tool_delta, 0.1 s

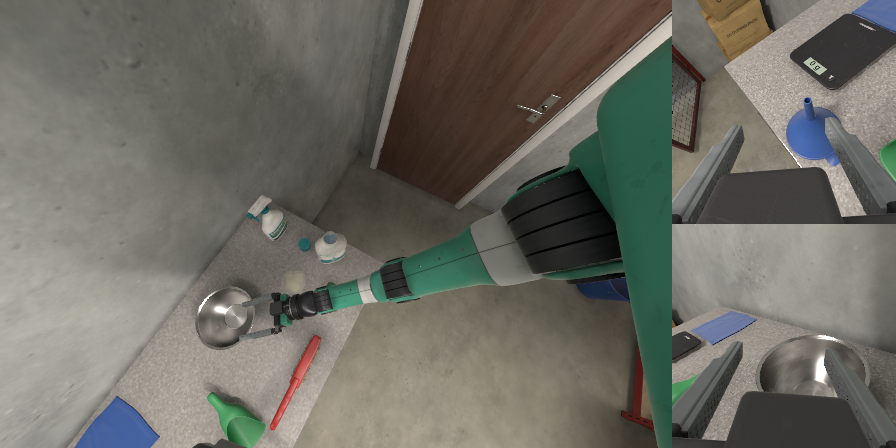R -263 710 -25, -95 22 -22, -16 25 95, 80. L -205 725 -519, -63 64 -44, -46 16 88, 80. Base. Head -75 69. Camera 915, 0 93 36, 100 0 0

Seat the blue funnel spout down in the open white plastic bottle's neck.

R501501500500500500500 L500501500499500500500 B489516463 E501500
